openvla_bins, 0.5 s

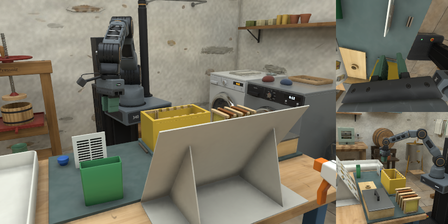R -205 -15 894, -4 98 20, -74 -16 65, 24. Base. Camera 441, -1 -96 -29

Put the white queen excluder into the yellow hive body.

85 160 91 136 193 146 65 128 128 128
